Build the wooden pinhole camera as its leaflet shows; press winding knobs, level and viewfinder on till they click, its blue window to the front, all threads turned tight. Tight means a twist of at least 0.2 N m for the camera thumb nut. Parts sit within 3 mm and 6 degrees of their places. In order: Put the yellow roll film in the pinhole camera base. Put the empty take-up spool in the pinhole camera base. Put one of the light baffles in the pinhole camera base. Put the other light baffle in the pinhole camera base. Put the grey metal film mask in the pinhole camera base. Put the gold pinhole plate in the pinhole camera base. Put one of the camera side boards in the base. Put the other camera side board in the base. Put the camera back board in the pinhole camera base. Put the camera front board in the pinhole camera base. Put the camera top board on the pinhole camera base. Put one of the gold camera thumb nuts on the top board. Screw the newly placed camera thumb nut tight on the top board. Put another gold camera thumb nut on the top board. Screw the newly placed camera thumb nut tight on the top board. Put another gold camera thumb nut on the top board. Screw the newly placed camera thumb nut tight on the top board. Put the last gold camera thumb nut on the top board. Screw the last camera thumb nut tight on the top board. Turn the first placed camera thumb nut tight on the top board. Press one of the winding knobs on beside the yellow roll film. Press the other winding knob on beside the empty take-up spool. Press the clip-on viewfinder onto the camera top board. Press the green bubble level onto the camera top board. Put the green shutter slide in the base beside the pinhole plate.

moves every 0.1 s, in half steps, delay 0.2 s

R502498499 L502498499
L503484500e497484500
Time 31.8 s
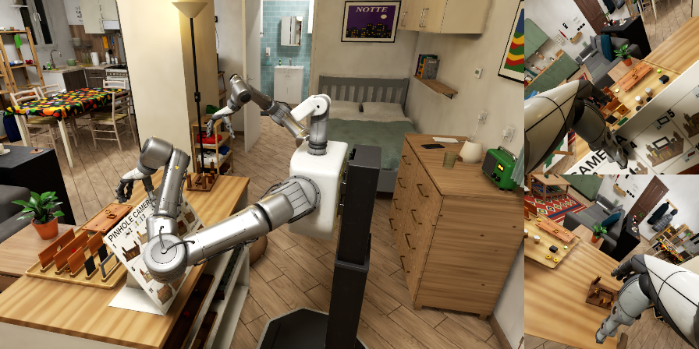C524 R451617614500600500405500533104t509490633i525612635m507613635r489613631e525604665 L393637497500600500595500467104t509510633i525388635m506387635r489387631e438635416

L503460500e497454492
L503438498e498426490
L503426498e497418495
R504498499e497502500 L503420498e499420498
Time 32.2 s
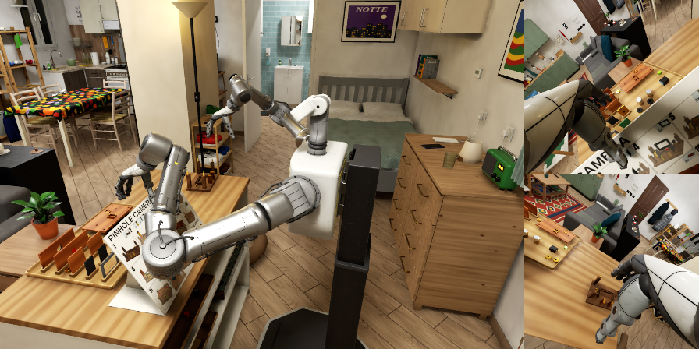C524 R450617614500600500405500533104t509490633i525612635m507613635r489613631e525604665 L393633497500600500595500467104t509510633i525388635m506387635r489387631e438630416

L503418500e500424503
L503426500e500432507
L503436500e503440505
L502454499e504458502
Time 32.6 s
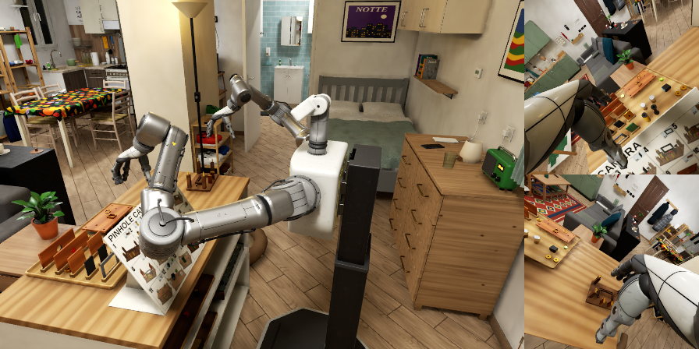C524 R451617614500600500406500533104t509490633i525612635m507613635r489613631e525604665 L393617497500600500595500467104t509510633i525388635m506387635r489387631e438614414

Le503478500
L503494498
hold
hold
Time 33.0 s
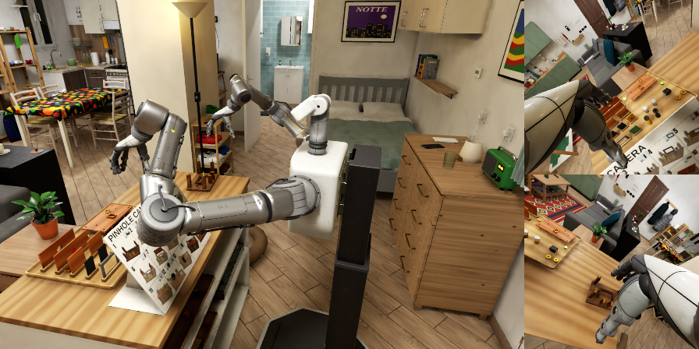C524 R451617614500600500406500533104t509490633i525612635m507613635r489613631e525604665 L393610497500600500595500467104t509510633i525388635m506387635r489387631e439604415

hold
hold
L504498499
hold
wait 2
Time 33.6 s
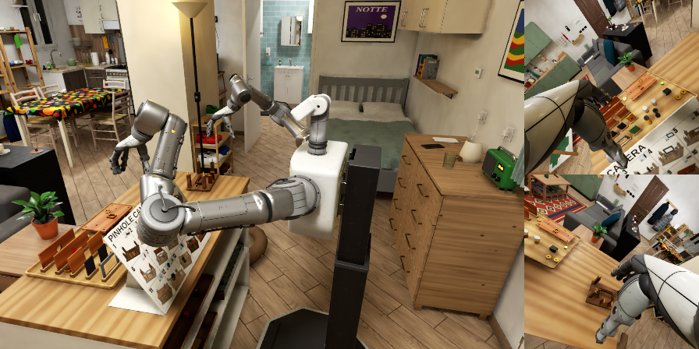C524 R451617614500600500406500533104t509490633i525612635m507613635r489613631e525604665 L393610497500600500595500467104t509510633i525388635m506387635r489387631e439604414

L500494497501500502500
L495484493500500507500
L486464488500498517500e496504505
L477442482501496529500e496504505
L471418472500494539500e496504505
L469392456501492550500e500502500
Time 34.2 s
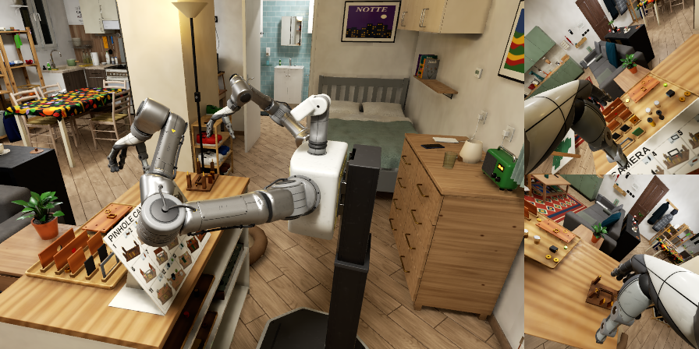C524 R451617614500600500406500533104t509490633i525612635m507613635r489613631e525604665 L392606496495600500595505468104t509510633i525388635m506387635r489387631e439604414

L473368441500486559500e498504501
L482348425498480567500e500500500
L496334407499474572500e500502500
L517326388498468574500e500506497
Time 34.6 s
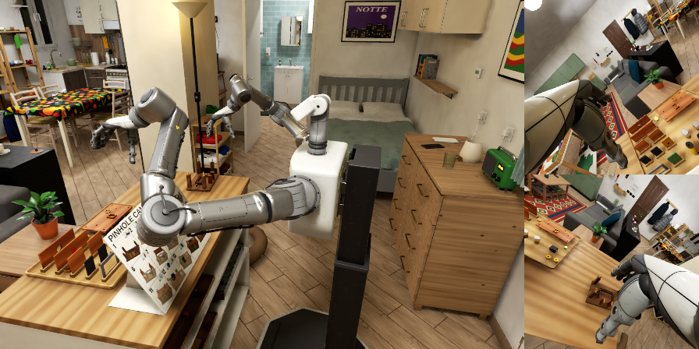C524 R450617614500600500405500533104t509490633i525612635m507613635r489613631e525604665 L384585488463593500590536473104t509510633i525388635m506387635r489387631e439604414

L543326370498460574500e502502496
L570336356497452573500e502502496
L594352349499446569500e502502496
L614374345502442562500e500506497
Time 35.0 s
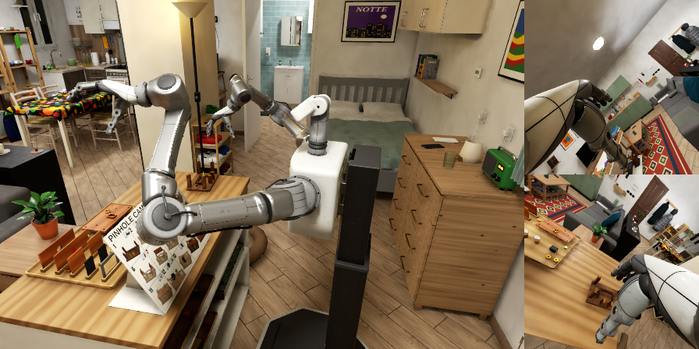C524 R451617614500600500405500533104t509490633i525612635m507613635r489613631e525604665 L384550466424564487565575490104t509510633i525388635m506387635r489387631e440604413

L627400350506440557500e502504499
L636426359510440549500e501506494
L634450375511442541500e501504494
L629472391513446532500e501504494
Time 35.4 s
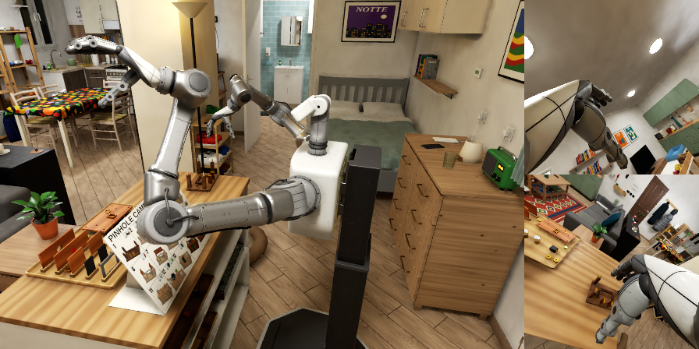C524 R451617614500600500406500533104t509490633i525612635m507613635r489613631e525605665 L405522434414528457527596509104t509510633i525388635m506387635r489387631e441604412

L615488413514450527500e502502496
L596498431512458521500e502502499
L573502451510468515500e500504497
L547504470506480508500e502502499
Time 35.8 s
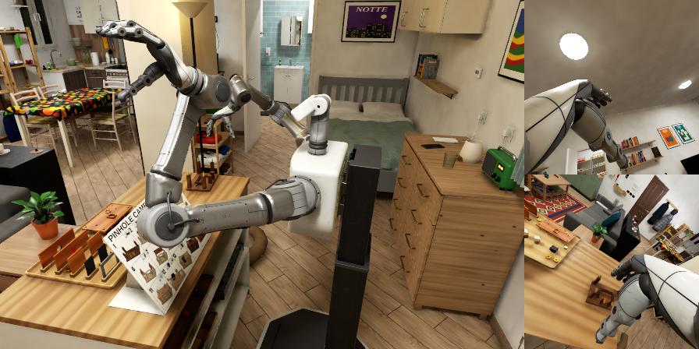C524 R451617614500600500406500533104t509490633i525612635m507613635r489613631e525604665 L431515410429514431496597523104t509510633i525388635m506387635r489387631e441604411

L524502486502490503500
hold
hold
hold
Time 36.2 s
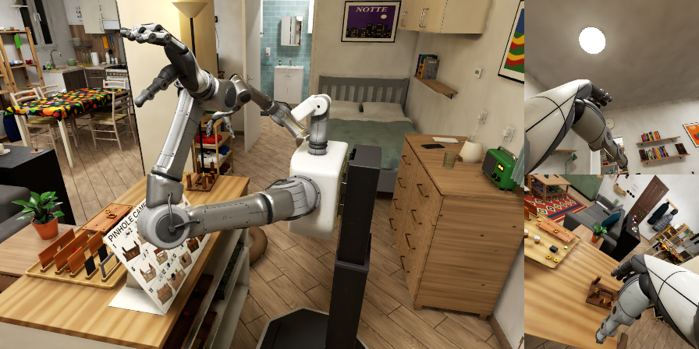C524 R451617614500600500405500533104t509490633i525612635m507613635r489613631e525604665 L441516402439512421486596526104t509510633i525388635m506387635r489387631e442605410

L508498497503498500500
L521498481506494505500
L544498455514488512500e502498499
L573504422522482521500e502502496
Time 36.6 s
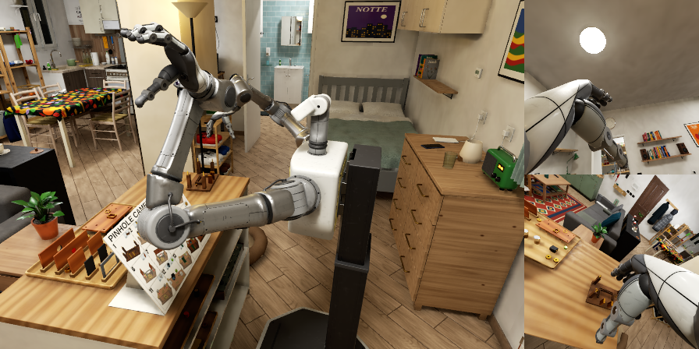C524 R450617614500600500406500533104t509490633i525612635m507613635r489613631e525604665 L442516402440513421486595526104t509510633i525388635m506387635r489387631e442604410

L599514394531474527500e505498494
L623532373539466531500e511498488
L644554360548458534500e511498485
L659584355558450535500e515496482
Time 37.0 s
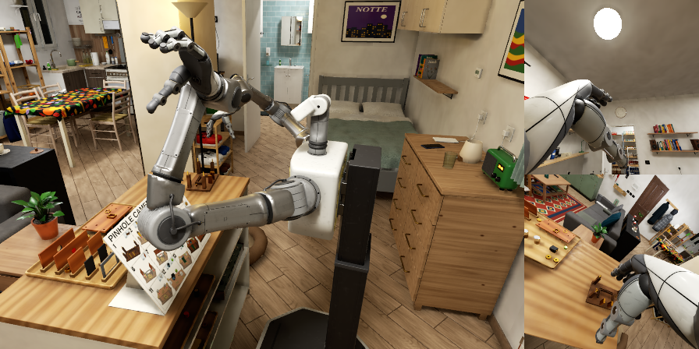C524 R450617614500600500405500533104t509490633i525612635m507613635r489613631e525604665 L455517388448517417470588537104t509510633i525388635m506387635r489387631e443604409

L667612362565446533500e516496481
L666638374570444527500e518500477
L658658395574444522500e518504477
L645672418579448516500e517504479
